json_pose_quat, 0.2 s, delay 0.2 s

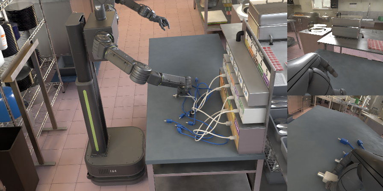R 487 -199 15, -36 15 -92, 37 93 1, 6, tips 13 25 105, 13 51 106, 5 38 54, -8 35 49, -18 34 44. L 446 355 228, 42 -50 -76, -77 -64 0, 17, tips 13 -19 104, 13 -60 105, 5 -37 62, -8 -34 56, -18 -33 50. Base. Camera 412 -1928 1178, -7 83 -55, 100 2 -9
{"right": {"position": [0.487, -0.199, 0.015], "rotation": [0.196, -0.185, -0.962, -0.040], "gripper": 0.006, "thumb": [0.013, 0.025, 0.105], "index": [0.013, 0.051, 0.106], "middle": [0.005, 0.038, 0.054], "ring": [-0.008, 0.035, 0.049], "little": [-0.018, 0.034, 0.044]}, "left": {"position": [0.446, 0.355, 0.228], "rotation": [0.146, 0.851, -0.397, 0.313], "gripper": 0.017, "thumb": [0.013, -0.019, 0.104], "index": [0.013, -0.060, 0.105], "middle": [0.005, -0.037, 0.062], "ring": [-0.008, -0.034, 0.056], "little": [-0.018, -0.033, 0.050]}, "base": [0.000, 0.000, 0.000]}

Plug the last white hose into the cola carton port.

{"right": {"position": [0.478, -0.199, 0.013], "rotation": [0.273, -0.290, -0.913, -0.091], "gripper": 0.000, "thumb": [0.013, 0.034, 0.103], "index": [0.014, 0.043, 0.103], "ring": [-0.008, 0.035, 0.048], "little": [-0.017, 0.034, 0.045]}, "left": {"rotation": [0.145, 0.851, -0.397, 0.313], "index": [0.013, -0.059, 0.105], "little": [-0.018, -0.033, 0.051]}}
